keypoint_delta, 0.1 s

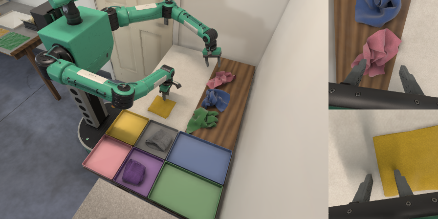R 12 980 878, -2 100 -3, -42 -4 -91, 44. L 335 854 1048, 27 95 -13, -87 30 40, 68. Base. Camera 1013, 0 79 61, 100 0 0

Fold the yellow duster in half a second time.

R501500499500501501500501501 L499501500497501502505497498 B500500500
